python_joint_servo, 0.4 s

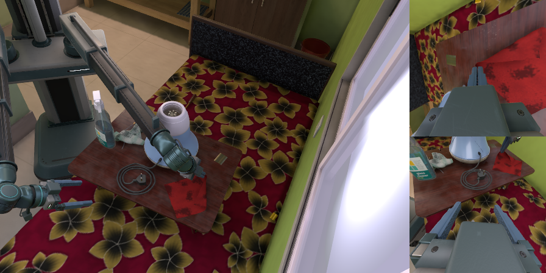R joints -8 217 237 51 -98 -96, 842 124 312, -24 75 -62, 96 30 -1, 80. L joints 18 234 237 -32 -91 25, 839 556 257, -18 51 -84, 64 -59 -49, 1. Torso joints 511. Camera 1436 264 1245, -60 28 -75, 31 94 10
right.servo_j([-0.135, 0.217, 0.237, 0.898, -1.704, -1.668])
right.gripper.move(0.080)
left.servo_j([0.309, 0.234, 0.237, -0.567, -1.582, 0.443])
left.gripper.move(0.001)
torso.move(0.511)

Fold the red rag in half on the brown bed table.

right.servo_j([-0.135, 0.217, 0.236, 0.895, -1.703, -1.669])
left.servo_j([0.309, 0.234, 0.237, -0.613, -1.610, 0.467])
left.gripper.move(0.000)
torso.move(0.512)
